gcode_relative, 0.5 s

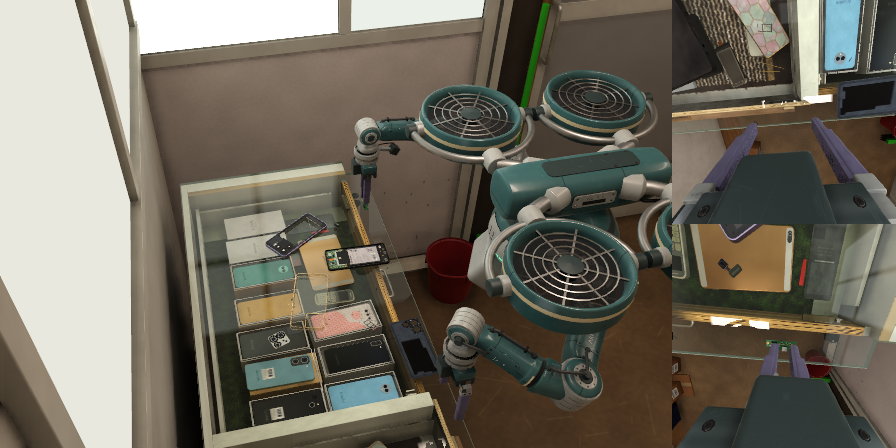R 330 -435 25, 0 0 -100, 0 -100 0, 16. L 330 278 77, 0 0 -100, 0 -100 0, 80. Camera 737 997 1305, -16 -71 -68, -98 22 0

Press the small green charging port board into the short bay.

T1 G91 G1 X-0.1 Y-0.2 Z-9.1
